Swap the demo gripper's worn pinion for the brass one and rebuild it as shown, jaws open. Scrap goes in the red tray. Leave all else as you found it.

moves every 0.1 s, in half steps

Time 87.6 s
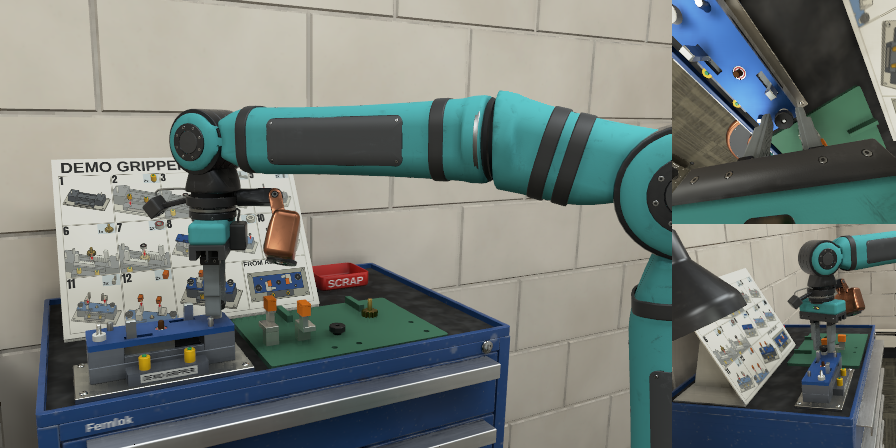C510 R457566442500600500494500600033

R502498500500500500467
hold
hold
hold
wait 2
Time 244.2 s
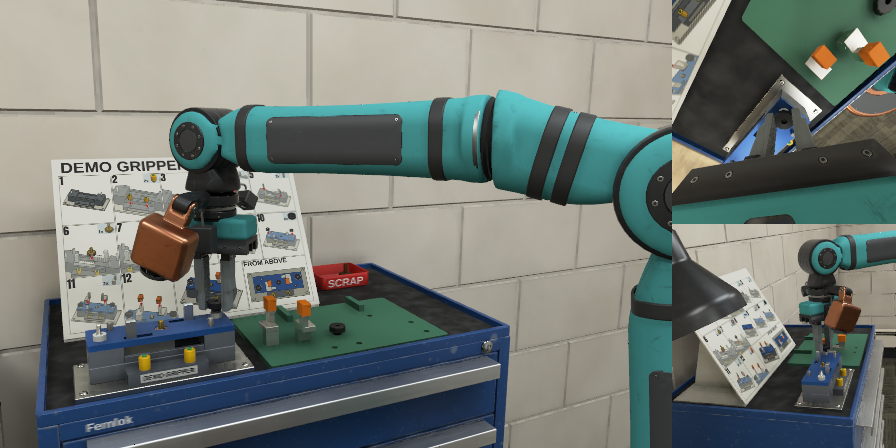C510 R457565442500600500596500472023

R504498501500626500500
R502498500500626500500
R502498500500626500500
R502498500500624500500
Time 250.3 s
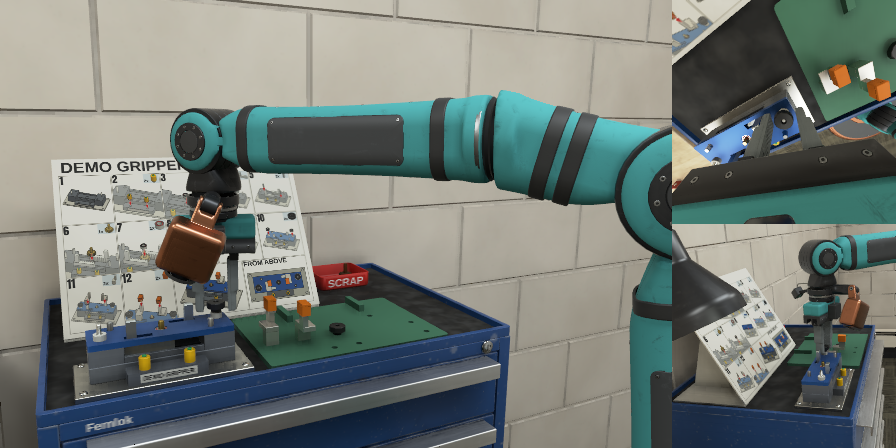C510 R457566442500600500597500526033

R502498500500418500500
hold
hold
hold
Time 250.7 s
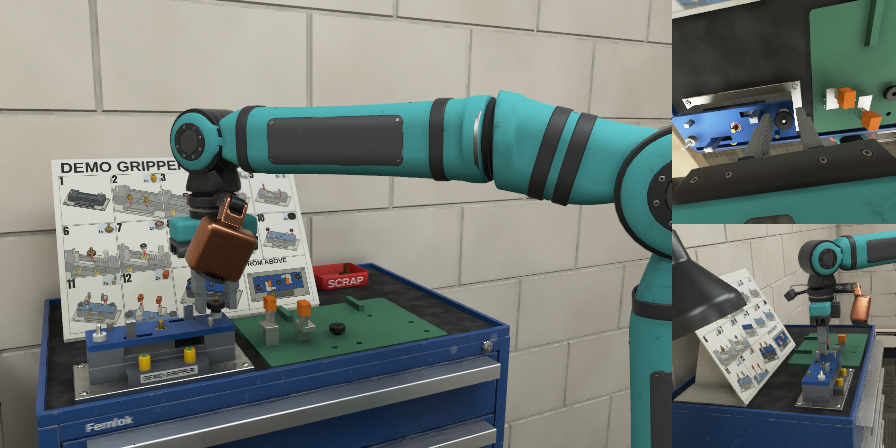C510 R457566442500600500586500550033

R504496499
R504496499500500500500
hold
R502498500500500500467
R502498500
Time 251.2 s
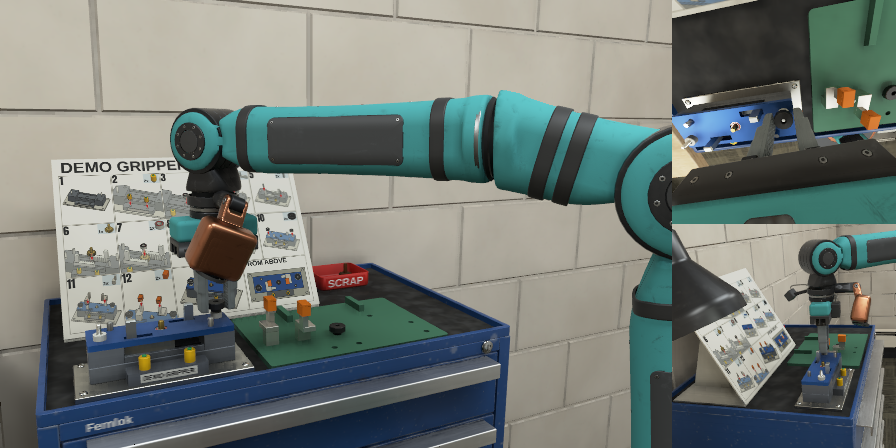C510 R457566442500600500586500550023

hold
hold
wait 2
R504498501500544500500
R504498501500588500500
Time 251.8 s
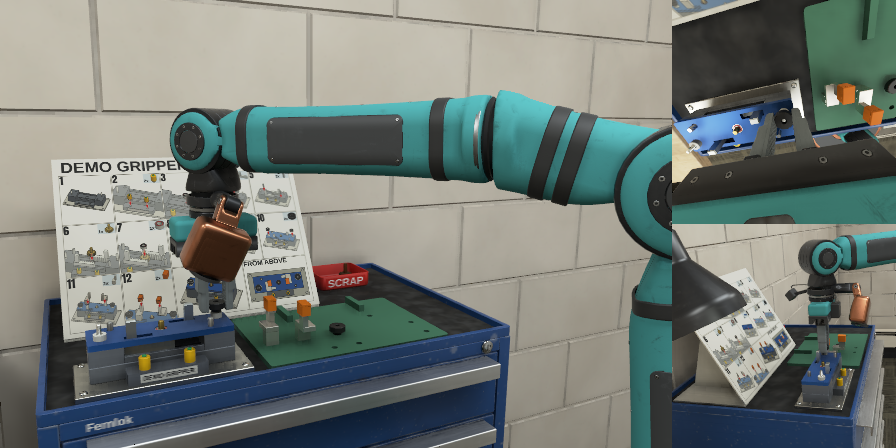C510 R457566442500600500593500538023

R504498501500618500500
R504498501500624500500
R504498501500626500500
R504498501500626500500
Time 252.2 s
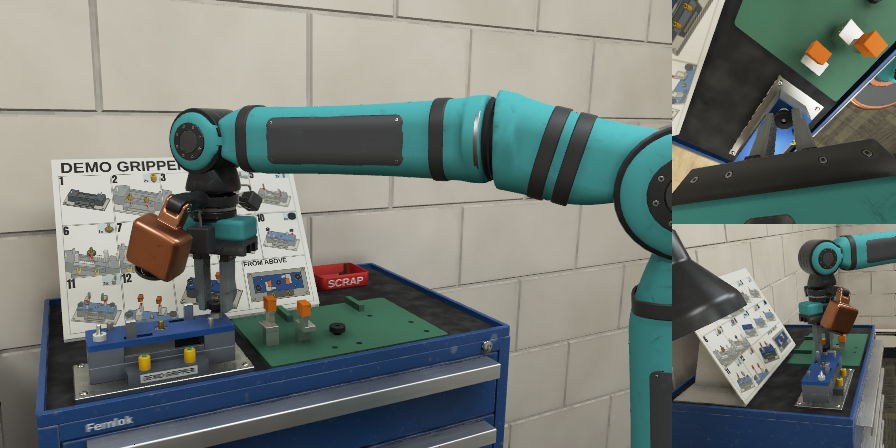C510 R457566442500600500593500463023

R504498501500626500500
R504498501500626500500
R504498501500628500500
R504498501500628500500
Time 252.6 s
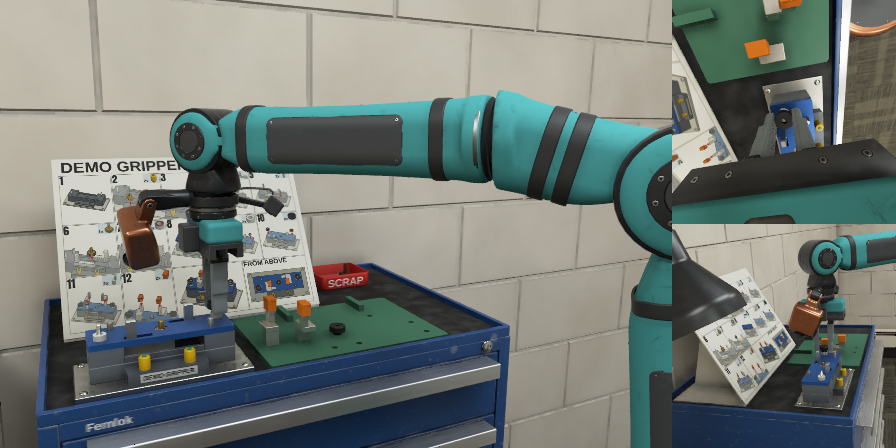C510 R457566442500600500539500408023

R504498501500628500500
R504498501500626500500
R504498501500626500500
R504498501500626500500
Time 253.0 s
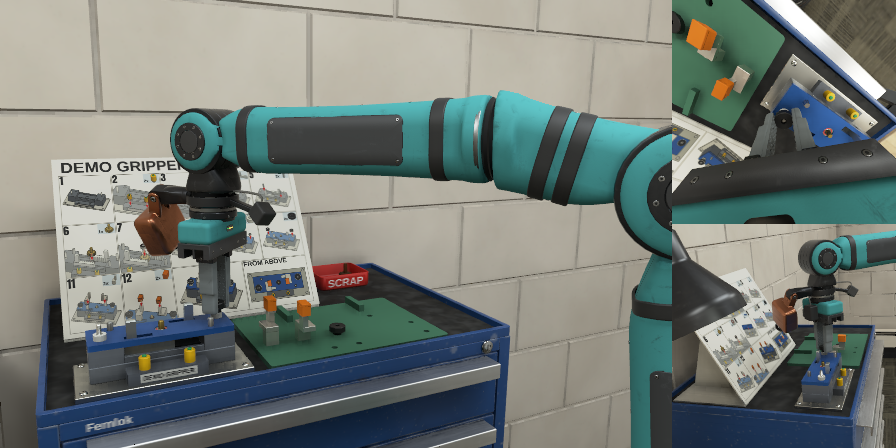C510 R457566442500600500463500407023

R504498501500626500500
R504498501500626498500
R504498501500628498500
R504498501500628500500
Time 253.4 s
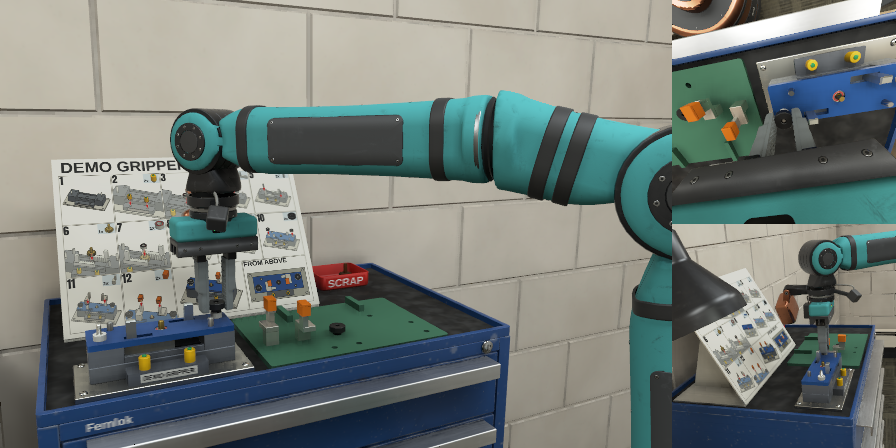C510 R457566442500600500408500461023

R504498501500626500500
R504498501500626500500
R504498501500626500500
R504498501500626500500
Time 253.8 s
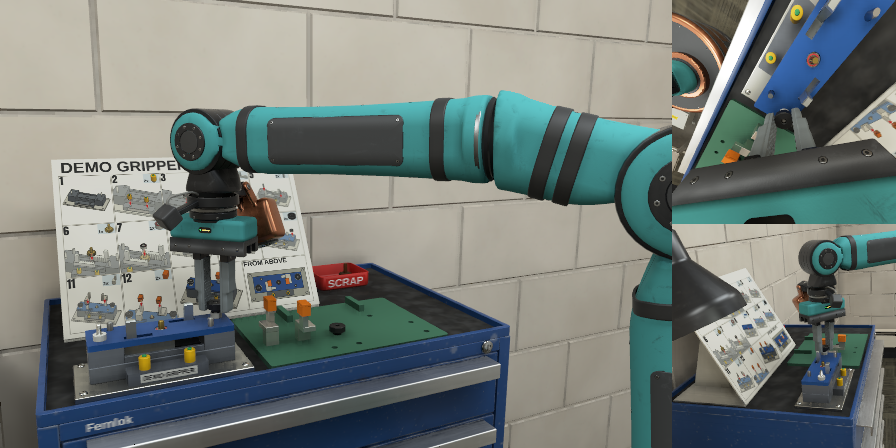C510 R457566442500600500407500537023

R504498501500626500500
R504498501500628500500
R504498501500628500500
R504498501500626500500
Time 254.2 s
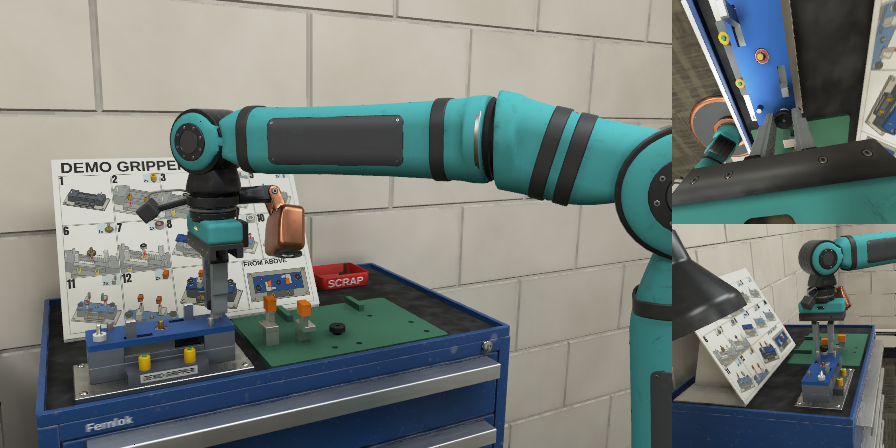C510 R457566442500600500461500592023

R504498501500626500500
R504498501500620500500
R504498501500584500500
hold
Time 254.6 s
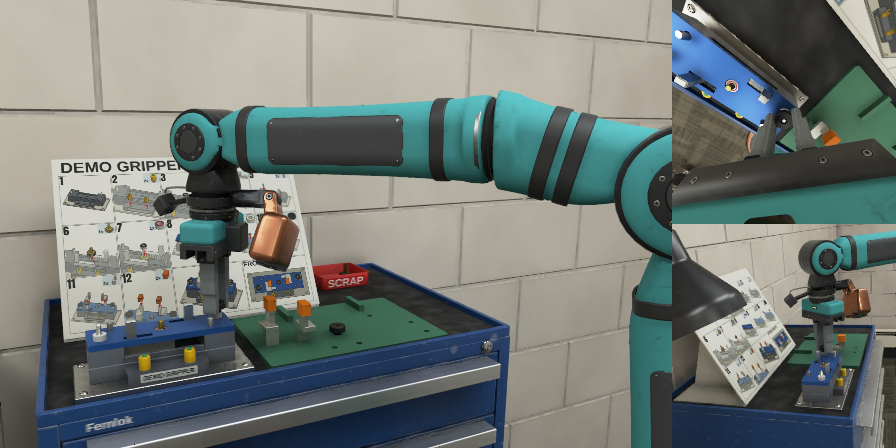C510 R457566442500600500523500597023

hold
hold
hold
R504498501500502500515
R504498501500502500510
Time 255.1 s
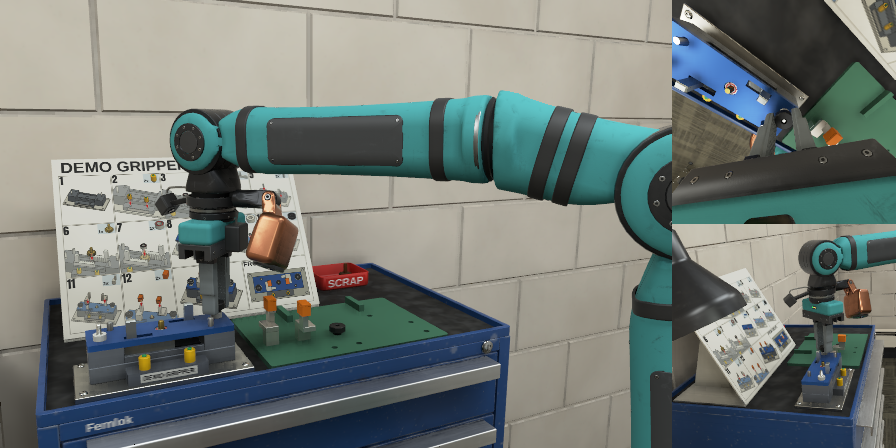C510 R457566442500600500526500597033

hold
hold
hold
hold
R502498498500456500500
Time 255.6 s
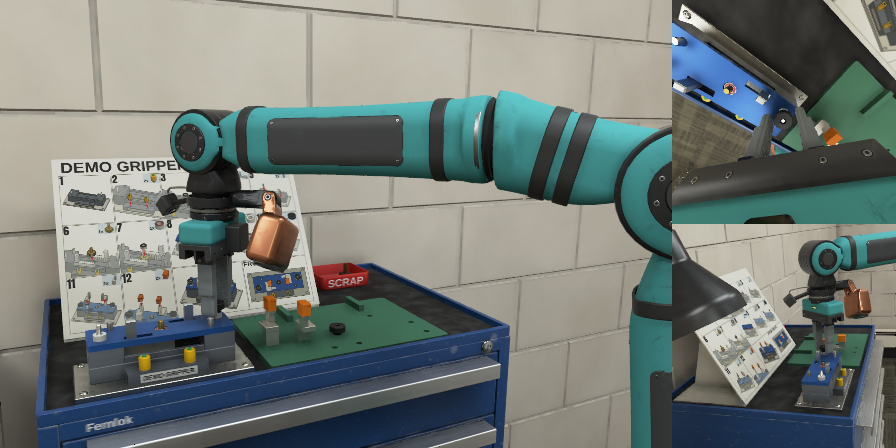C510 R457566442500600500525500597033

R502498498500412500500
R502496498500380500500
R502496500500376500500
R502496500500374500500
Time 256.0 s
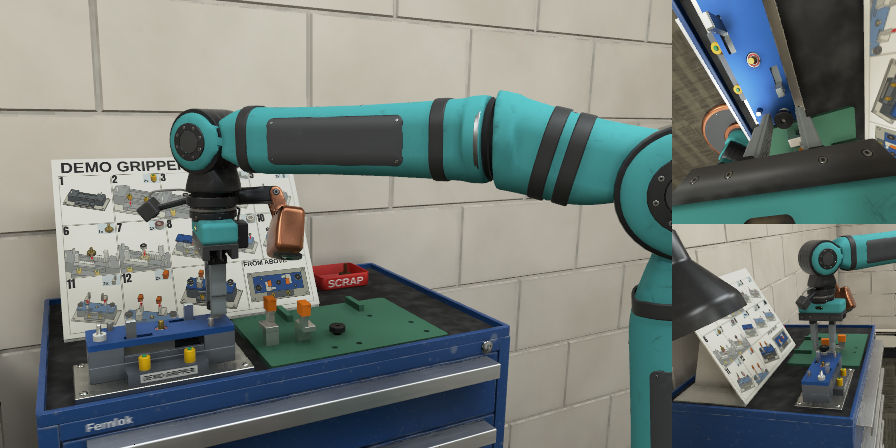C510 R457566442500600500456500590033

R502498500500374500500
R504498499500374500500
R504498499500376500500
R504496499500376502500
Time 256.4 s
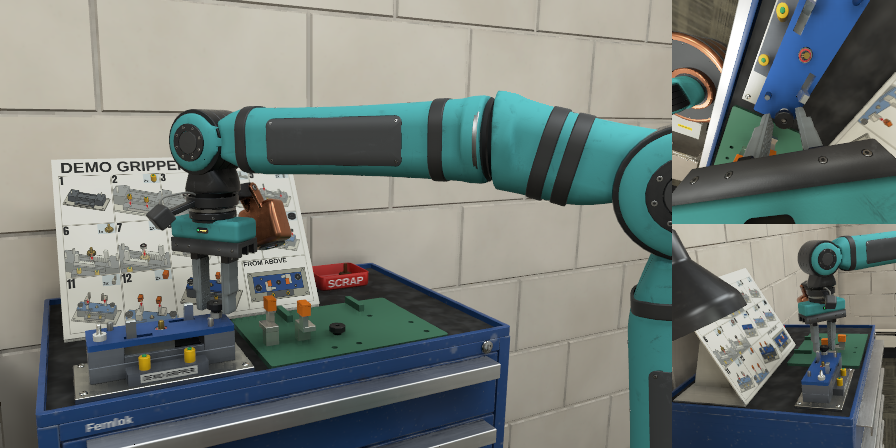C510 R457566442501600500405501532033

R502496500500376502500
R502496500500374502500
R502498500500374500500
R502498498500374500500
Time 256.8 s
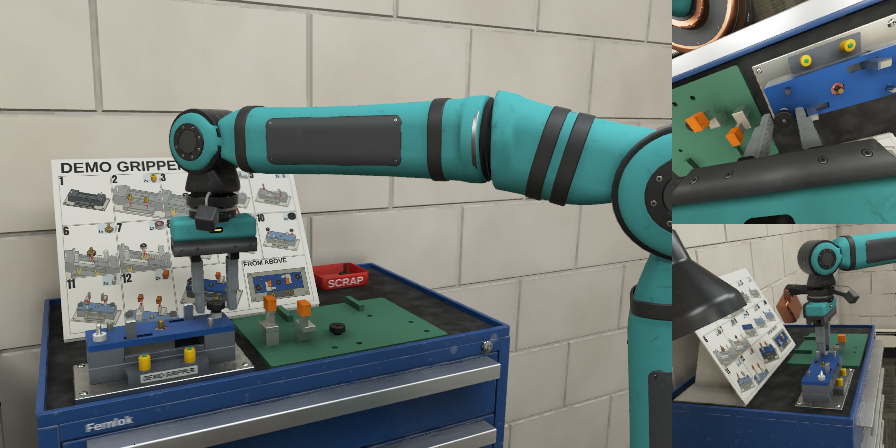C510 R457566442501600500410500456033

R504498499500376502500
R504498499500376502500
R504496501500374502500
R502498500500374500500
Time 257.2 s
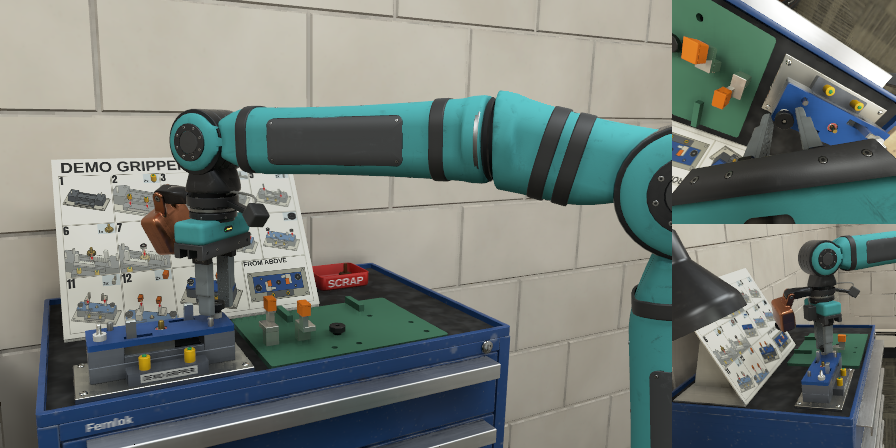C510 R457566442500600500468500405033

R502498500500374500500
R502498498500376500500
R504496499500382502500
R504496501500418502500
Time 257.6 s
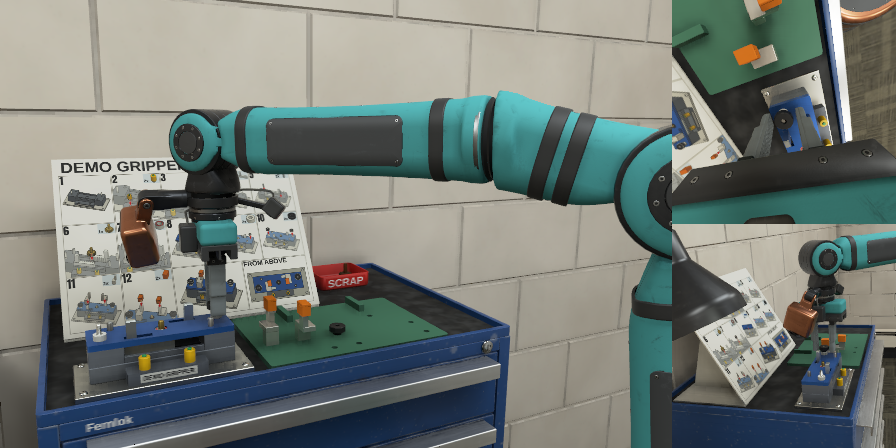C510 R457566442500600500542500409033

hold
R502498500
hold
hold
R502498498500500500494
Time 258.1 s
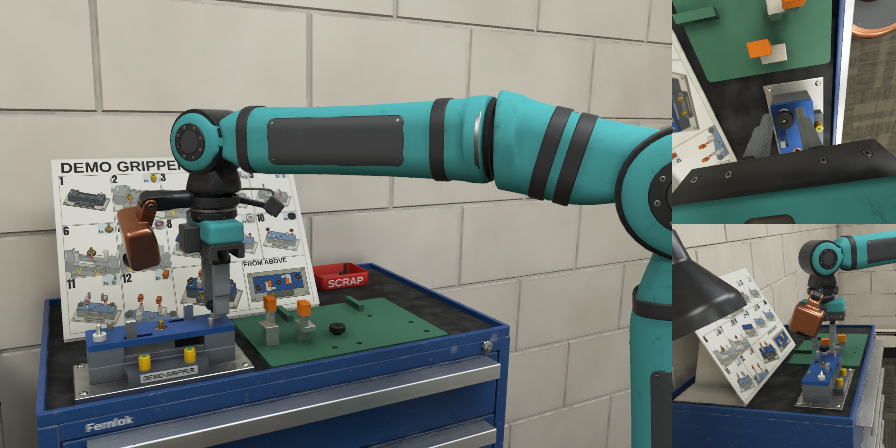C510 R457566442500600500550500414033

hold
R502498500500500500494
R504498501500500500494
R504496501500500500494
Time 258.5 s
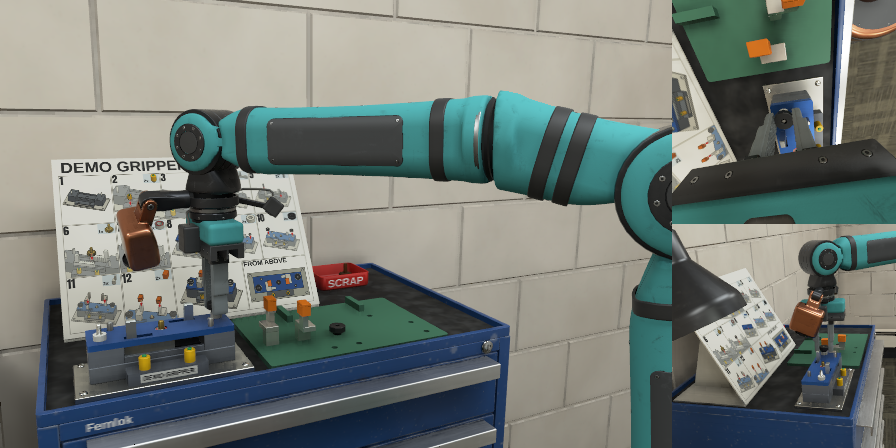C510 R457566442500600500550500414023

hold
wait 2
R504498501500546500500
R504498501500592500500
R504498501500624500500
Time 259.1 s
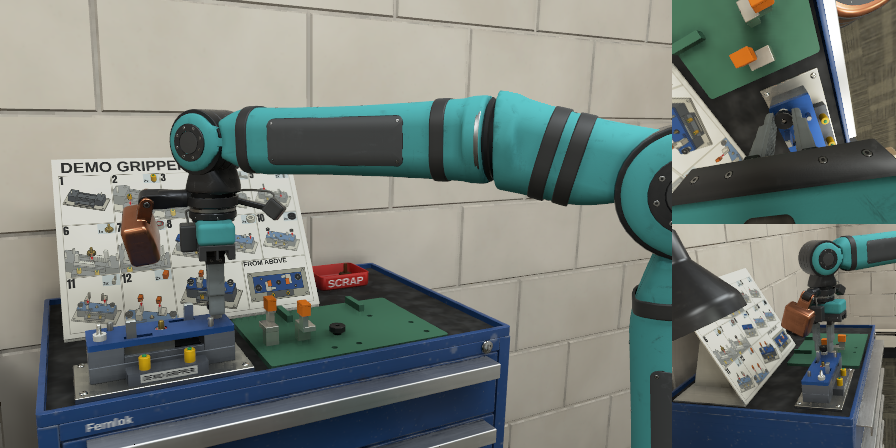C510 R457566442500600500519500402023

R504498501500630500500
R504498501500632500500
R504498501500632500500
R504498501500632500500
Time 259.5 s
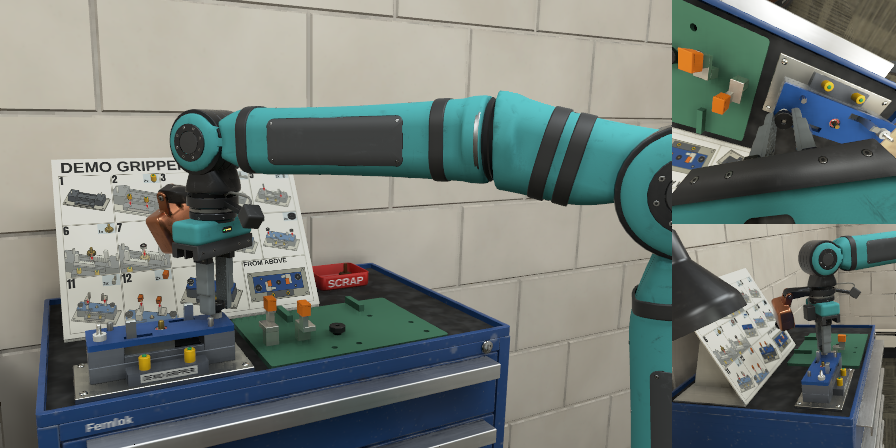C510 R457566442500600500442500419023

R504498501500632500500
R504498501500632500500
R504498501500632500500
R504496501500632500500
